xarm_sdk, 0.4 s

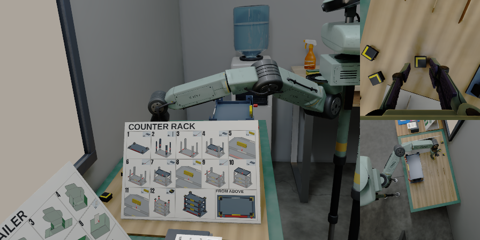R 826 221 68, 8 -19 -98, -94 -35 0, 45. Base. Camera 509 1315 627, 20 -92 -33, -98 -19 -7
arm.set_servo_cartesian([825.9, 220.8, 67.6, -179.8, -11.9, -69.4])
arm.set_gripper_position(318)
base.move(0.0, 0.0, 0.0)

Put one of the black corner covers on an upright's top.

arm.set_servo_cartesian([828.7, 215.6, 37.8, -179.6, -12.0, -69.4])
arm.set_gripper_position(315)
base.move(-0.2, 0.1, 0.0)
